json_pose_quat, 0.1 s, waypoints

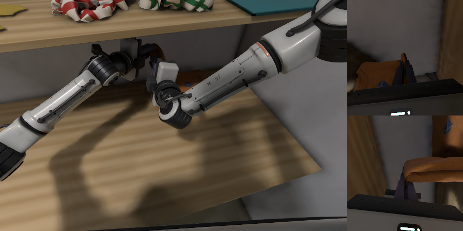R 610 40 1012, 97 23 -8, -14 25 -96, 6. L 720 54 999, 88 -42 -23, 13 -25 96, 7. Base. Head -3 52. Camera 145 -4 1295, 62 -3 -78, -5 -100 0
{"right": {"position": [0.610, 0.040, 1.012], "rotation": [0.586, -0.509, 0.529, -0.343], "gripper": 0.006}, "left": {"position": [0.720, 0.054, 0.999], "rotation": [0.497, 0.696, 0.360, 0.373], "gripper": 0.007}, "base": [0.000, 0.000, 0.000], "head": [-0.052, 0.901]}

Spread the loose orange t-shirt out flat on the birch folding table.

{"right": {"position": [0.613, 0.035, 1.010], "rotation": [0.592, -0.501, 0.537, -0.333]}, "left": {"position": [0.723, 0.049, 0.996], "rotation": [0.482, 0.706, 0.356, 0.376], "gripper": 0.006}, "head": [-0.045, 0.903]}
